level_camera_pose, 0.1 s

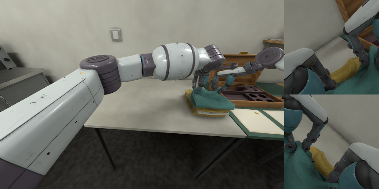R 489 331 524, -12 99 -7, -44 1 90, 8, tips 22 43 154, 29 68 156, 6 74 152. L 360 325 523, 10 99 -2, -22 0 -98, 5, tips 16 -36 153, 31 -59 154, 6 -64 155. Base. Head 3 35. Camera 443, 0 58 82, 100 0 0
R622583381488599493456501590008t500500500i500500500m500500500 L590581381510599498478500402005t500500500i500500500m500500500 B500500500 E500500

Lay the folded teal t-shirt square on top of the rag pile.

R622585382488599493456501590000t503534486i500471488m500496499 L590583382510599498479500402000t509467489i497519491m501510495
